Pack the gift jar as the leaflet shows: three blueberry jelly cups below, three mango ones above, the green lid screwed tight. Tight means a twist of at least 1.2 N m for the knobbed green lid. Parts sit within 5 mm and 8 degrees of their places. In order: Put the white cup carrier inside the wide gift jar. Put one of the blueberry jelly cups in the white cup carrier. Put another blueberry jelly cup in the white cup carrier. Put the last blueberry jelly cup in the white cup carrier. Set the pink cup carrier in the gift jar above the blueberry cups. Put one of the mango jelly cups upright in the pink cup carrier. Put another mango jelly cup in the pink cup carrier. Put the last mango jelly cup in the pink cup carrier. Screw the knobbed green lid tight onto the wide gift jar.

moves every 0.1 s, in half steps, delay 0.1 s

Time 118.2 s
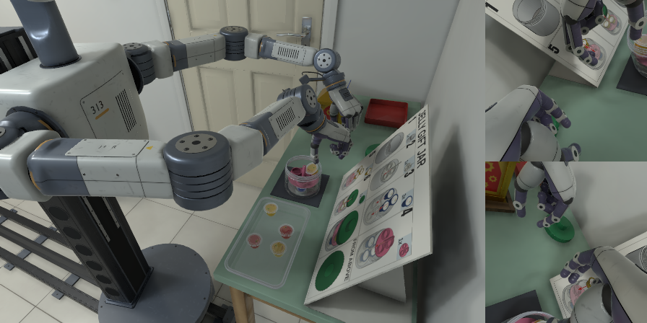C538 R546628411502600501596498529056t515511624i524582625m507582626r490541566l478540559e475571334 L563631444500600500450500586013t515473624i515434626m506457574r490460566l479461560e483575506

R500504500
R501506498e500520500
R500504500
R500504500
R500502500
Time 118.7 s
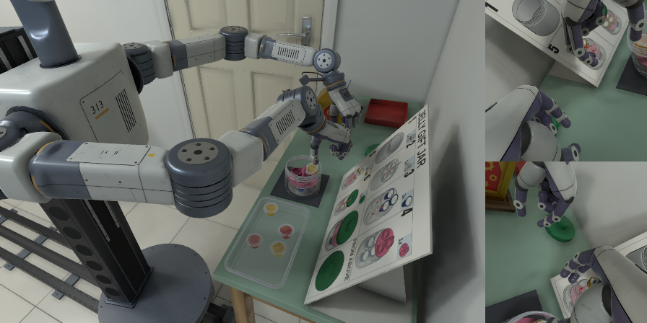C538 R546629411502600501596498529056t515511624i524582625m507582626r490541566l478540559e474575334 L563631444500600500450500586013t515473624i515434626m506457574r490460566l479461560e483575506

R500504500
hold
R502506501
R502506501
hold
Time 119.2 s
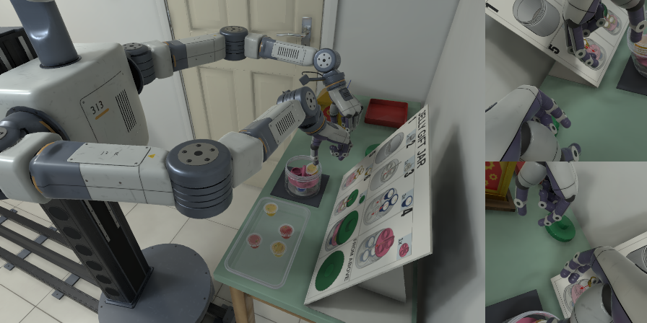C538 R546629411502600501596498529056t515511624i524582625m507582626r490541566l478540559e474575334 L563631444500600500450500586013t515473624i515434626m506457574r490460566l479461560e483575506

R500506500
Rt500501500
R500506500
hold
hold
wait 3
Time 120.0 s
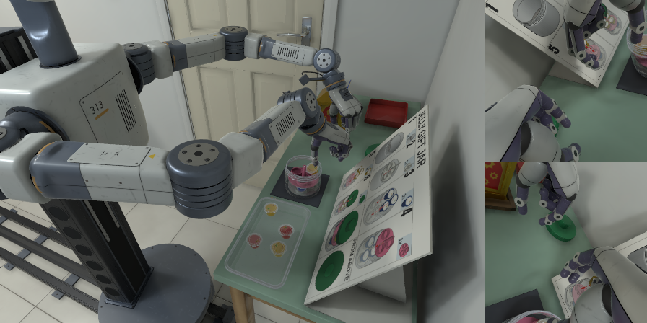C538 R546630411502600501596498529056t515511624i524582625m507582626r490541566l478540559e474575334 L563631444500600500450500586013t515473624i515434626m506457574r490460566l479461560e483575506

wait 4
Rt500502500
R502506501
hold
R503508499
R504510500
hold
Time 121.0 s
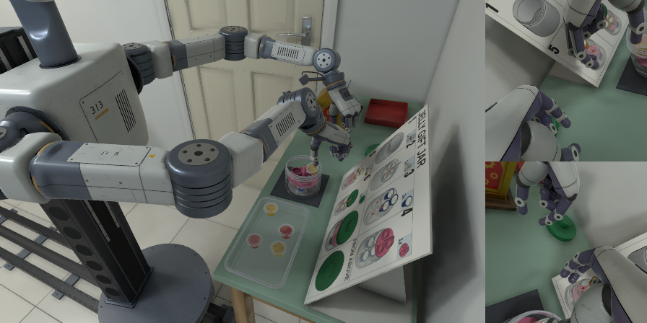C538 R546630411502600501596498529057t515511624i524582625m507582626r490541566l478540559e475575335 L563630444500600500450500586013t515473624i515434626m506457574r490460566l479461560e483575506

hold
R504512500
R504514500
Rt501504500
R504516500
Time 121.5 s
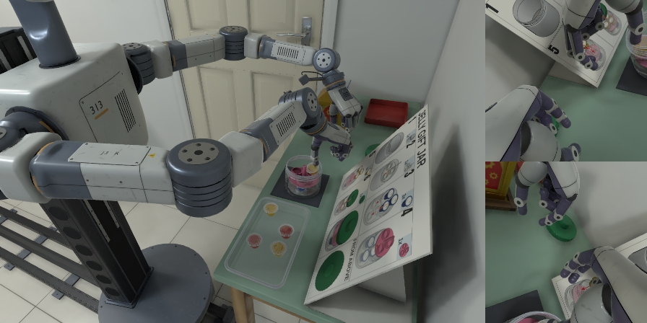C538 R546630411501600501596499529058t515510624i524582625m507582626r490541566l478540559e475575335 L563630444500600500450500586013t515473624i515434626m506457574r490460566l479461560e483575506

hold
hold
R503502499500500500500t501506501
hold
Rt501506501
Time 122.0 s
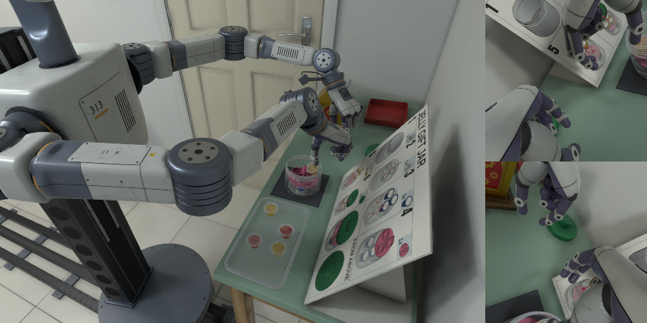C538 R546630411500600501596500529056t515512625i524582625m507582626r490541566l478540559e475575336 L563631444500600500450500586013t515473624i515434626m506457574r490460566l479461560e483575506

Rt501504500
hold
hold
R502506501
Rt501502500
R498506499t501501500
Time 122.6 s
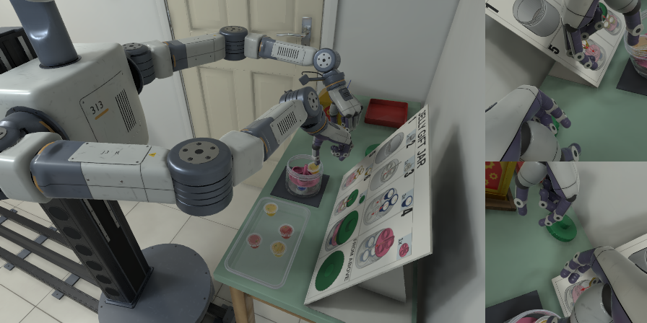C538 R546629411501600501596499529054t515513625i524582625m507582626r490541566l478540559e475575336 L563631444500600500450500586013t515473624i515434626m506457574r490460566l479461560e483575506

hold
R496506498
hold
R501506498
R501508498t501501500
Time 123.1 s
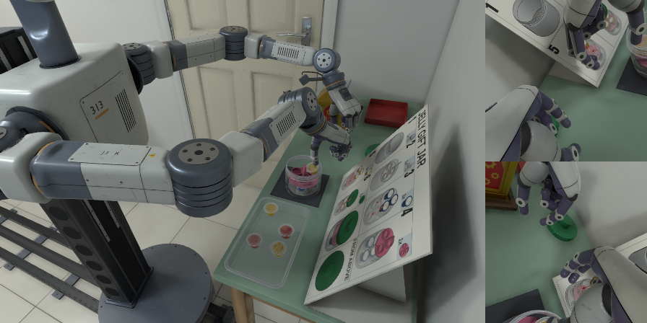C538 R545630411501600501596499529055t515512625i524582625m507582626r490541566l478540559e475575335 L563631444500600500450500586013t515473624i515434626m506457574r490460566l479461560e483575506

hold
R502510501t500501499
R503512499
R502512501t500501500
R503512499t501501500
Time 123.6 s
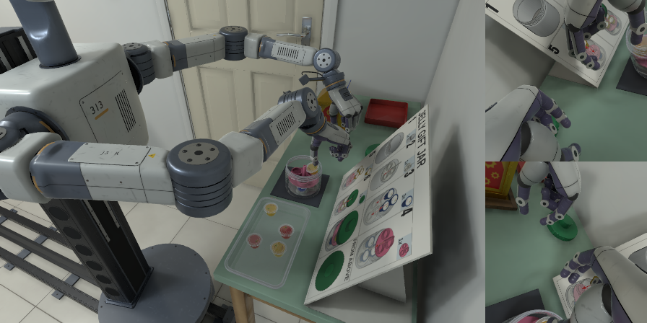C538 R545630411501600501596499529056t515511624i524582625m507582626r490541566l478540559e475575335 L563630444500600500450500586013t515473624i515434626m506457574r490460566l479461560e483575506

hold
R503512499
Rt501502501
hold
Rt501503501
Rt501504501
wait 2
Rt500505500
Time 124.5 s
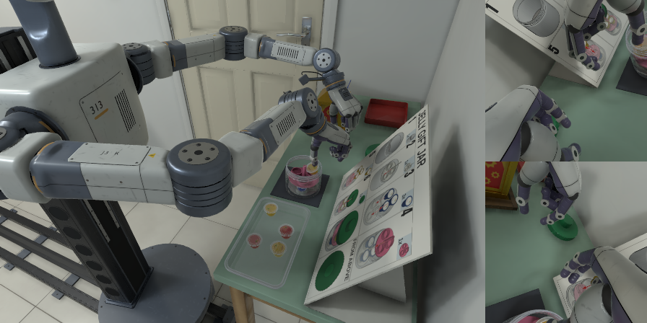C538 R545630411500600501596500529058t515510625i524582625m507582626r490541566l478540559e475575335 L563630444500600500450500586013t515473624i515434626m506457574r490460566l479461560e483575506

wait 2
Rt501505500
Rt501505500
hold
R503508499t501506500
R503498499500500500500
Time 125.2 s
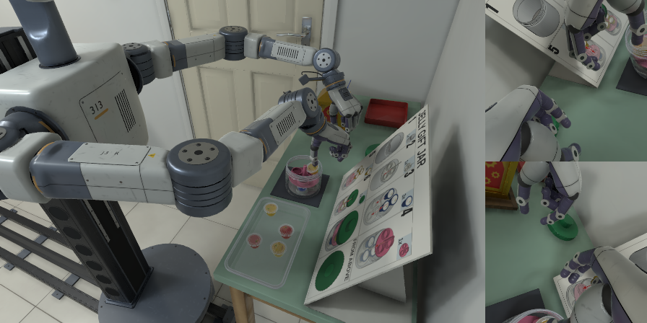C538 R545630411500600501596500529057t515510625i524582625m507582626r490541566l478540559e475575335 L563630444500600500450500586013t515473624i515434626m506457574r490460566l479461560e483575506

R504492500498500506500
R504494500495500511500
R504498502494500515500t500502499
R503500503493500517500t500498500
R504502502492500518500t499496500
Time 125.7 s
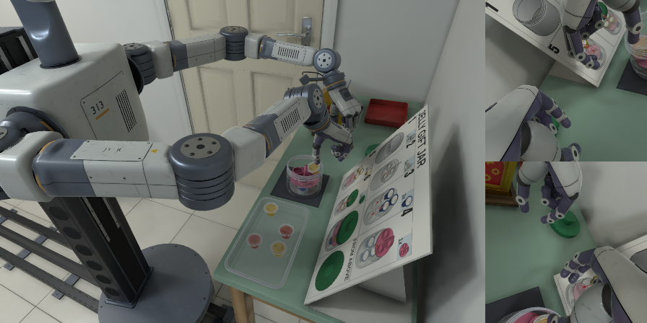C538 R546629411492600497595509529051t516516624i524582625m507582626r490541566l478540559e475574340 L563631444500600500450500586013t515473624i515434626m506457574r490460566l479461560e483575506

R506504502492500518500
R506504502492500518500
R503504503493500517500t500499500
R502502501494500515500
R502502501495500511500
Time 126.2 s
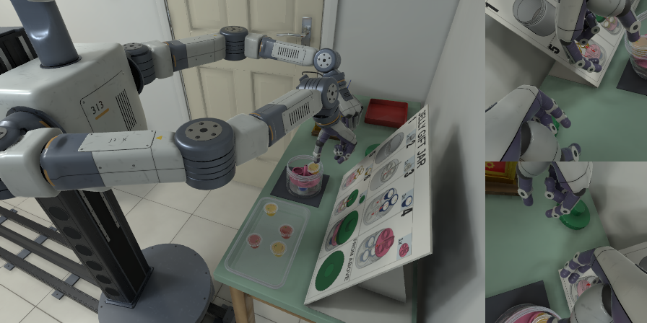C538 R546630411476597491593525528055t515512624i524582625m507582626r490541566l478540559e475574352 L563631444500600500450500586013t515473624i515434626m506457574r490460566l479461560e483575506

R502502501497500507500
R499502502
hold
hold
hold
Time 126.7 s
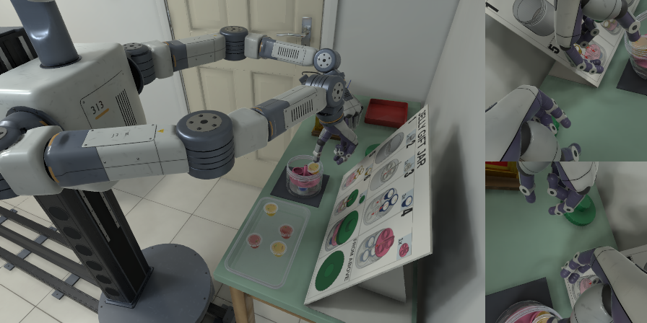C538 R546630412472595490592530527055t515512624i524582625m507582626r490541566l478540559e475574355 L563631444500600500450500586013t515473624i515434626m506457574r490460566l479461560e483575506

hold
R502502501
R504502500
R506504500
R504504502
R502506501
R500506500
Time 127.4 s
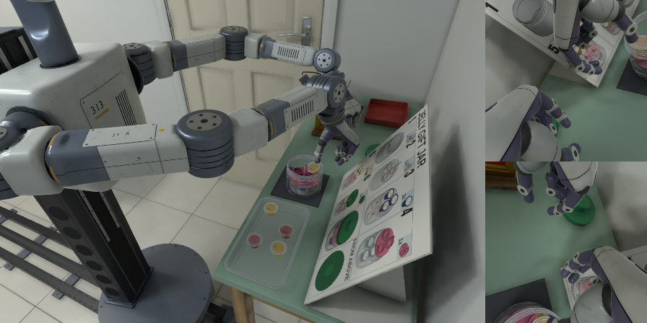C538 R547631412472595490591530527056t515512624i524582625m507582626r490541566l478540559e474574357 L563631444500600500450500586013t515473624i515434626m506457574r490460566l479461560e483575506

R501506498
R502506501
hold
R502504501
R501504498
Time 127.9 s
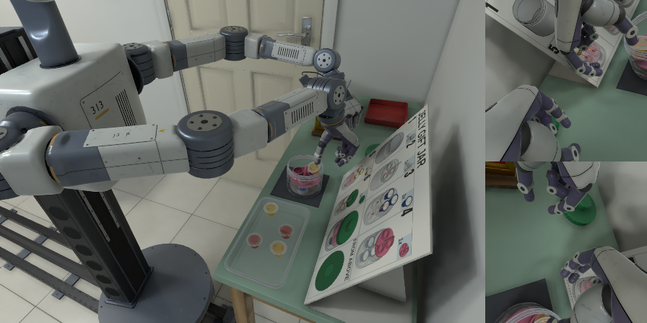C538 R547632412472595490592530527056t515511624i524582625m507582626r490541566l478540559e474575357 L563631444500600500450500586013t515473624i515434626m506457574r490460566l479461560e483575506

R501506498
R500506500
R500506500
R500506500t500502500
R500506500
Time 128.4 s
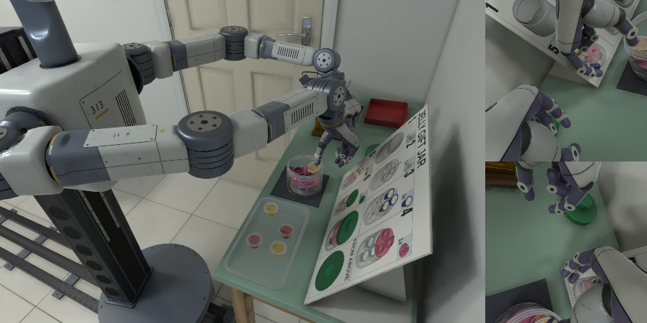C538 R547633412472595490591530527057t515510624i524582625m507582626r490541566l478540559e474575357 L563631444500600500450500586013t515473624i515434626m506457574r490460566l479461560e483575506

R500506500
hold
hold
Rt501503500
hold
R502504501
